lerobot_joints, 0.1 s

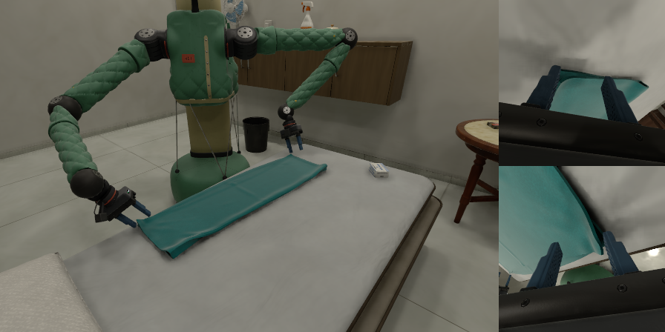R joints 61 34 -77 70 104 -74 -167, 851 -154 43, -24 51 -82, 16 -82 -56, 55. L joints 50 96 -119 142 -8 -59 49, 286 496 41, 44 22 -87, 54 70 45, 55. Torso joints 375. Camera 1639 199 614, -90 3 -44, 4 100 -2
{"right_j1.pos": 60.6, "right_j2.pos": 34.1, "right_j3.pos": -77.3, "right_j4.pos": 70.1, "right_j5.pos": 104.1, "right_j6.pos": -73.7, "right_j7.pos": -167.1, "right_grip.pos": 50, "left_j1.pos": 50.5, "left_j2.pos": 96.4, "left_j3.pos": -119.3, "left_j4.pos": 141.7, "left_j5.pos": -7.9, "left_j6.pos": -58.7, "left_j7.pos": 48.5, "left_grip.pos": 50, "t1.pos": 374.9}

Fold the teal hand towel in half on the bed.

{"right_j1.pos": 62.5, "right_j2.pos": 34.3, "right_j3.pos": -79.2, "right_j4.pos": 70.9, "right_j5.pos": 102.4, "right_j6.pos": -72.8, "right_j7.pos": -162.1, "right_grip.pos": 50, "left_j1.pos": 53.3, "left_j2.pos": 99.1, "left_j3.pos": -119.4, "left_j4.pos": 142.3, "left_j5.pos": -0.7, "left_j6.pos": -54.3, "left_j7.pos": 44.6, "left_grip.pos": 50, "t1.pos": 375.2}
